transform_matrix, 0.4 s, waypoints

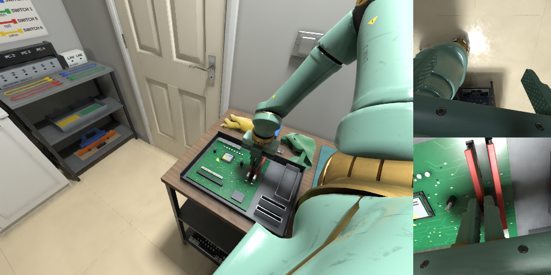R 300 -464 63, 0 -1 -100, -97 -24 0, 7. L 222 519 218, 1 0 -100, 100 0 1, 110. Base. Head -43 43. Camera 124 -57 567, 53 -50 -68, -68 -73 0
right matrix: 0.239 -0.971 0.001 0.300 -0.971 -0.239 -0.009 -0.464 0.009 0.001 -1.000 0.063; gripper: 0.007
left matrix: -0.004 1.000 0.005 0.222 1.000 0.004 0.003 0.519 0.003 0.005 -1.000 0.218; gripper: 0.110
base: 0.000 0.000 0.000
head: -0.752 0.749

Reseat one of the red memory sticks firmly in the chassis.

right matrix: 0.238 -0.971 0.002 0.299 -0.971 -0.238 -0.008 -0.464 0.008 0.000 -1.000 0.065; gripper: 0.022
left matrix: -0.004 1.000 0.005 0.222 1.000 0.004 0.002 0.519 0.002 0.005 -1.000 0.218
